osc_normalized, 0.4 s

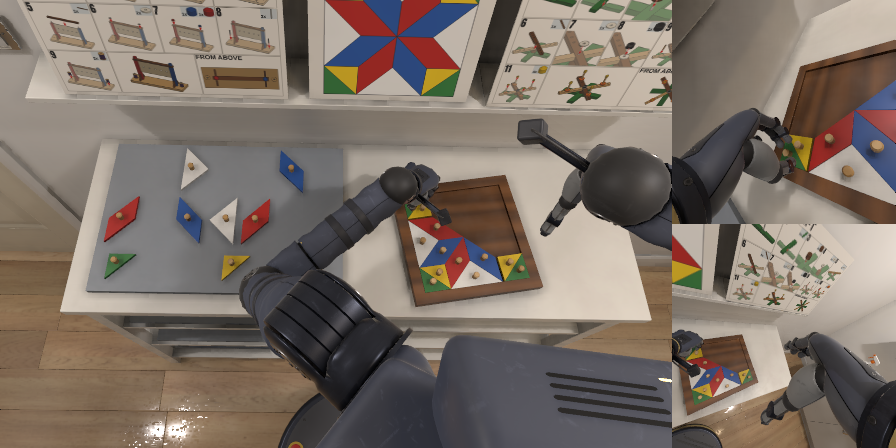R 433 86 465, 0 0 -100, 100 0 0, 96, tips 15 -12 123, 21 106 124, 4 106 125, -13 107 122, -28 104 102. L 506 309 64, 0 0 -100, -100 0 0, 22, tips 15 -28 124, 24 -65 125, 6 -65 125, -10 -40 66, -21 -39 59. Base. Camera -24 141 1057, 33 25 -91, 65 -76 3

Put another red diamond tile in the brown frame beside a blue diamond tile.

[0.000, 0.000, 0.000, 0.000, 0.000, 0.000, -1.00, 0.000, 0.000, 0.000, 0.000, 0.000, 0.000, 0.000, 0.000, 0.000, 0.000, 0.000, 0.000, 0.000, 0.000, 0.000, -0.338, 0.346, 0.068, 0.002, 0.003, 0.095, 0.54, 0.000, 0.000, 0.000, 0.000, 0.000, 0.000, 0.000, 0.000, 0.000, 0.000, 0.000, 0.000, 0.000, 0.000, 0.000, 0.000, 0.000, 0.000]
